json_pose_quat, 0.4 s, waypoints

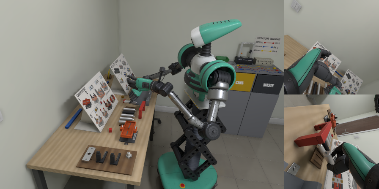R 475 -186 907, 62 -4 -78, 29 94 19, 10, tips 14 29 124, 16 64 125, 7 44 67, -10 40 60, -21 40 54. L 460 78 1226, 9 -99 -10, -100 -9 -2, 96, tips 15 12 123, 21 -106 124, 4 -106 125, -13 -107 122, -28 -104 102. Base. Camera 629 1160 1686, -16 -87 -47, -99 16 3
{"right": {"position": [0.475, -0.186, 0.907], "rotation": [0.329, 0.172, 0.928, 0.040], "gripper": 0.010, "thumb": [0.014, 0.029, 0.124], "index": [0.016, 0.064, 0.125], "middle": [0.007, 0.044, 0.067], "ring": [-0.010, 0.040, 0.060], "little": [-0.021, 0.040, 0.054]}, "left": {"position": [0.460, 0.078, 1.226], "rotation": [0.446, 0.542, -0.508, 0.499], "gripper": 0.096, "thumb": [0.015, 0.012, 0.123], "index": [0.021, -0.106, 0.124], "middle": [0.004, -0.106, 0.125], "ring": [-0.013, -0.107, 0.122], "little": [-0.028, -0.104, 0.102]}, "base": [0.000, 0.000, 0.000]}

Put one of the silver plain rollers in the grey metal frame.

{"right": {"position": [0.450, -0.235, 0.981], "rotation": [0.298, 0.199, 0.934, 0.003], "gripper": 0.000, "thumb": [0.014, 0.040, 0.121], "index": [0.017, 0.053, 0.122], "middle": [0.007, 0.045, 0.063], "ring": [-0.010, 0.041, 0.057], "little": [-0.021, 0.041, 0.051]}, "left": {"position": [0.460, 0.077, 1.226]}}
